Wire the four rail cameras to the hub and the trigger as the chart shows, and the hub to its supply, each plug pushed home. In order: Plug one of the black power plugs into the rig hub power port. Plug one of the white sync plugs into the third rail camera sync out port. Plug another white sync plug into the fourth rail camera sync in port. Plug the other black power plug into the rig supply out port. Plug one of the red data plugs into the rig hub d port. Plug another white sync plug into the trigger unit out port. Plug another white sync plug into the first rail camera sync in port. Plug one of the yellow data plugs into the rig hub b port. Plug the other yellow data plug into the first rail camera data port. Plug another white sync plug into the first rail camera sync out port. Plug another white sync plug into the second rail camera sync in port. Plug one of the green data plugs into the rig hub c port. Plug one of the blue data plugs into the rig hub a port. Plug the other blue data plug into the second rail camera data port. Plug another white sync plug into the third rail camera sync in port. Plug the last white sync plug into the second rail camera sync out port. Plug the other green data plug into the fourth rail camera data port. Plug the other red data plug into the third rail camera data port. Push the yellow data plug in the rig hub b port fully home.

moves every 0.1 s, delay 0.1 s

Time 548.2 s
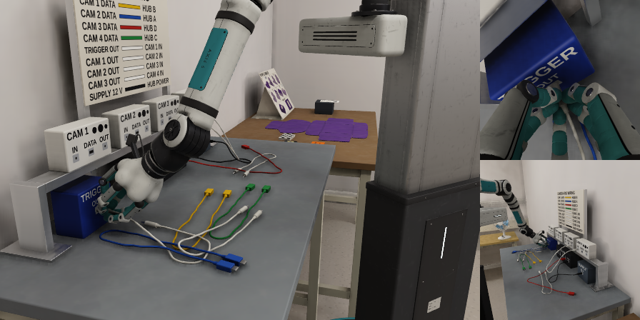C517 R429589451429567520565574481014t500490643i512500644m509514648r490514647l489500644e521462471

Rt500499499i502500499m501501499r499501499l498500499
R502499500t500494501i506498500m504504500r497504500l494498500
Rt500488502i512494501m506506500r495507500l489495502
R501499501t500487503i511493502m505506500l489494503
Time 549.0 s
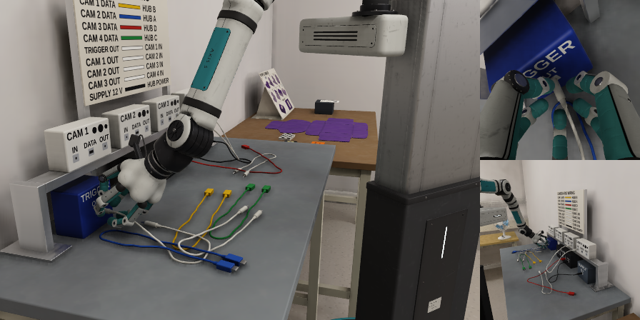C517 R431589451429568520565574481035t500475646i524493646m515521647r485520647l476493646e522462470

R508477499500500499500t500504498i494501498m496494497r505494497l507501497
R516469497500500497500t500501500i498500501m499499500r501499500l501500500
R525469497498502494500t500502499i499501499m499498499r501499499l502500499
R535474506497510491500t500503499i497501498m498497498r502497498l504501498
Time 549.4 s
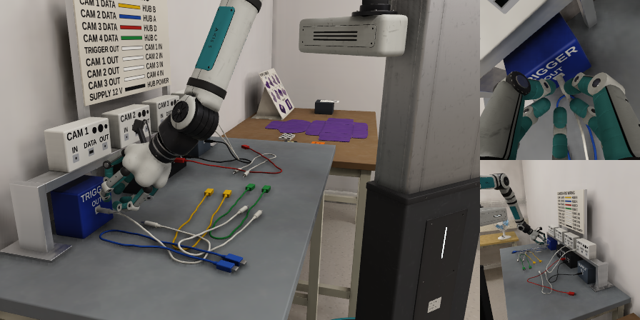C517 R435580449431570520567572481027t500478646i521493646m513518646r488517646l480493646e523452469

R541484516496518489500t500499501i501500501m501502501r498502501l498499501
R531506519497518492500
R516525517498514495500t500495501i504499502m504505502r496505502l494498502
R506528511499508497500t500495500i504499500m504504501r497505501l494498501
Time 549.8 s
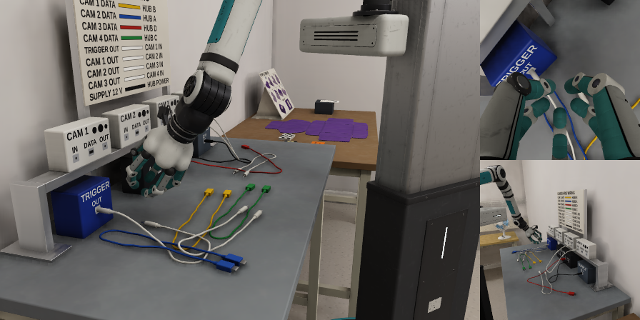C517 R449578455445578529569562462030t500477647i522493647m513519646r487518646l479493646e527440469

R501518505i504499500
R500510502
R501506502l499500500
R501502501
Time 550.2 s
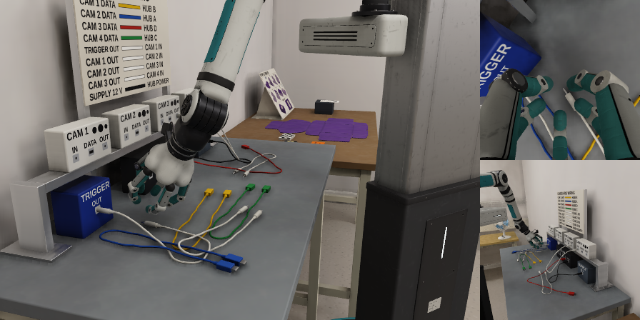C517 R450586457448579531568561459039t500473646i526492647m516522647r484522647l474491647e525448469

hold
hold
R499510501498497497500
R497520501496493494500
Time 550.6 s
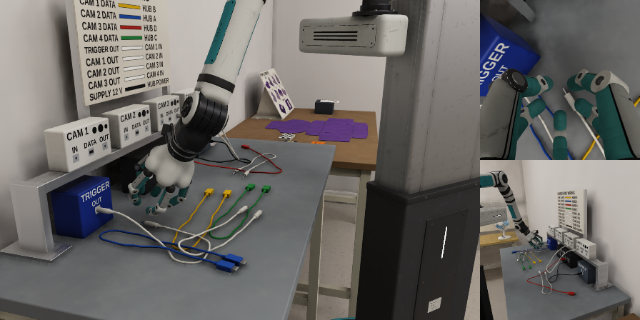C517 R450586457448580531568560459039t500473646i526492647m517522647r484522647l474491647e525448469

R498522501497494495500
R499518500498497497500t500501500i498500500m498498500r501498500l502501500
R502513499i497501499m498498499r502497499l503501499
R503508499t500504498i494502497m496495497r504494497l506502497
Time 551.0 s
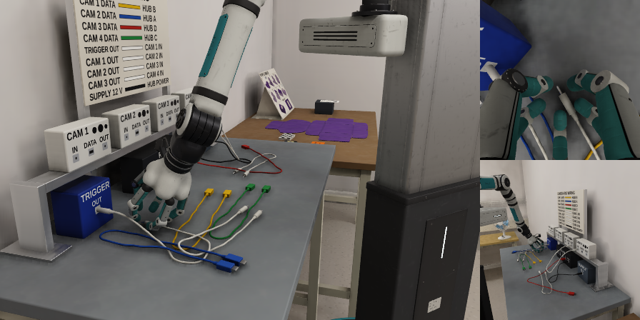C517 R449596456452584524575554462038t500473646i526492647m516521647r484522647l475492647e522454470

R504506499500499500500t500502500i498501500m498499500r501499500l503501500
R505506500t500505501i496501501m497498502r502498502l504501501
R505505500t500507501i494502501m496497502r504497502l506502501
R505505500t500510500i491503500m498501502r502501502l504501500
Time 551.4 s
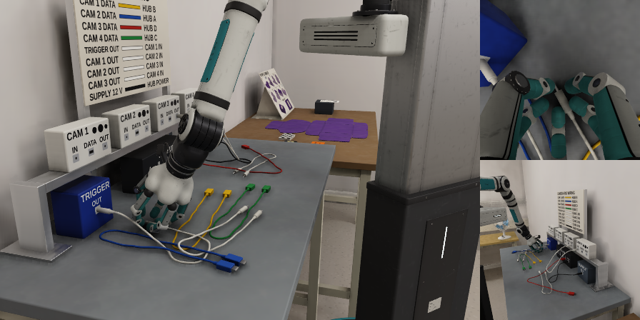C517 R450597455452584524575554462024t500477647i522493647m513513645r487513645l479493647e523456470

R504505501t500505500i495502500m497501502r504501502l505502500
R503505501t500505500i495501500m496501502r504501502l505501500
R503505502i497501500l505501500
R502505503t500503499i495502498m496503500r504503500l504501498
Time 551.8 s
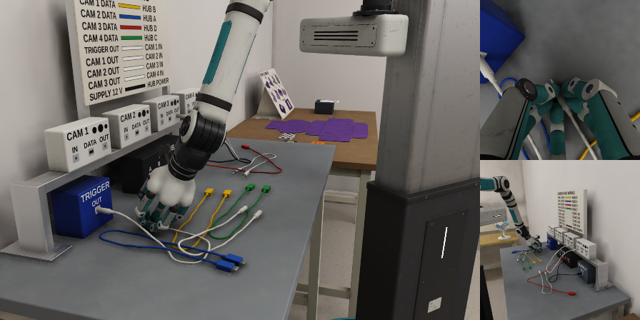C517 R451598455452584524575554462012t500485647i515494647m512507645r489507645l484494647e523457469

R501503503t500506498i491504496m493500498r506500498l507503496
R501500503t500501500i498502500m498503502r502504502l502502500
R501498502i499502500m497505502r503505502l500502500
R502497502t500502498i495503496m495500498r506500498l504503497
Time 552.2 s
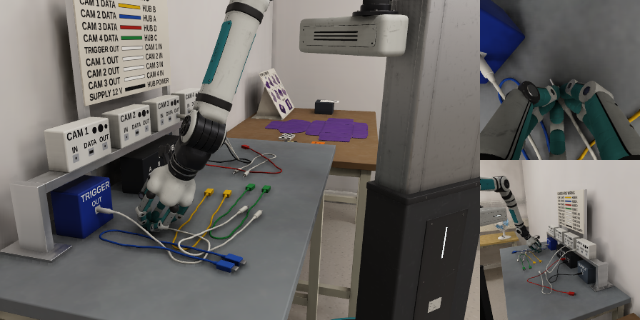C517 R451598455452584524575554463011t500488646i513495647m511508646r489508646l487494647e523457469

R502497502t500499500i500501499m497502501r503502501l501501500
Rm496502500r504502500
Rm495502501
Rm494501500r505502500
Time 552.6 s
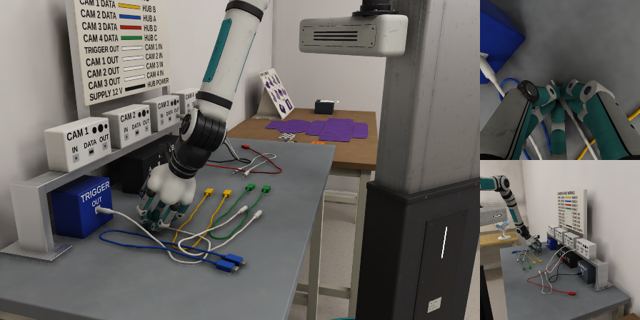C517 R451597455452584524575554462013t500487646i513495646m511510647r489510647l487495647e523456469

R501499500m494501499r506501499
R503500495m493501499r507501499
R505501491t500498500i501500500m494503498r506502498l499500499
R504500493t500495500i505499500m496507498r504506498l495499499
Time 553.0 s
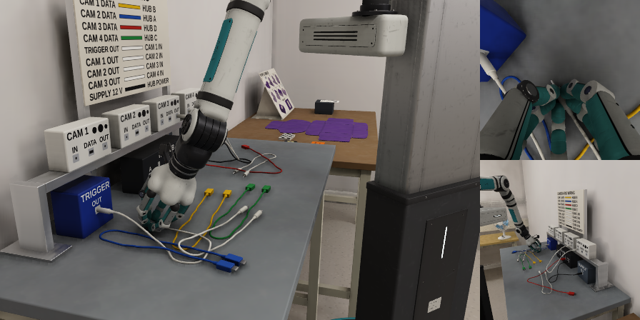C517 R452597454452584524575554462013t500487647i513495646m511510648r489511647l487495647e523456469

R501498499t500499500i501500500m494505498r506504498l499500499
R499496502t500497500i504499500m495507499r504506499l496499500
R498495503t500498500r504505499
R498494502t500494500i505498500m497507499r502506499l494498501
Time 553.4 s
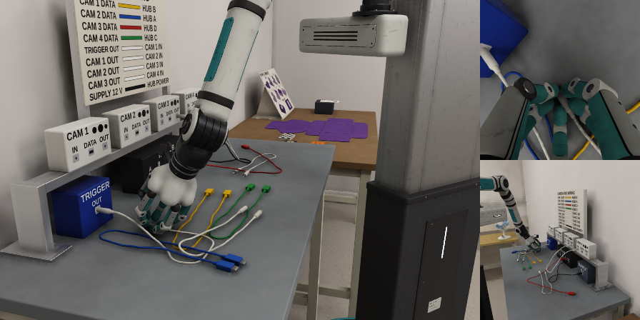C517 R452596453452584524575554463022t500483646i516495646m511516647r489516647l484495646e524455468

R498494502t500492500i508498500m500508498r500508498l492498500
R499491502t500491500i509497500m502509498r498508498l491497500
R500489502499500499500t500499500i502500500m500503499r500502499l498500500
R500491502498500495500t500498500i502499500m501503499r499502499l498499500
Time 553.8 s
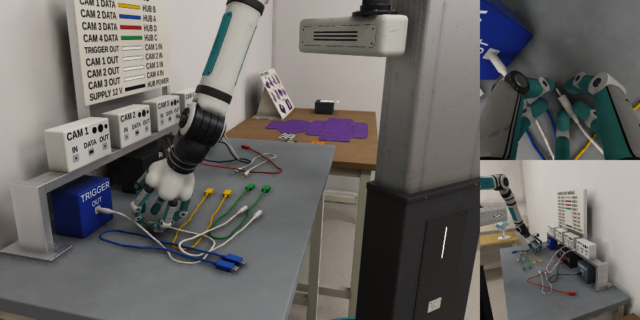C517 R451593453452584524575554462038t500474646i524492646m512525645r487525645l476492646e524453469

R499495503496500491500t500496500i504499500m505500501r496500501l496499500
R498497504494500489500t500492500i507498500m507502501r493502501l493498500
R498498503494500489500m506501501
R498498503494501488500m503501501
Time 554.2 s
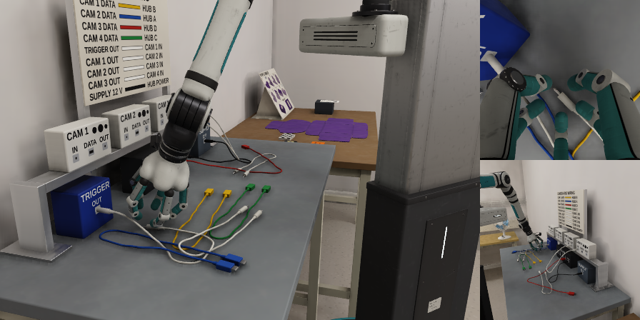C517 R450592454463591518582541459046t500469646i528491646m517526646r483525646l472491646e522450472

R500498502493500487500l498499500
R500498502493500486500
R500499501493500486500
R501499500493500488500
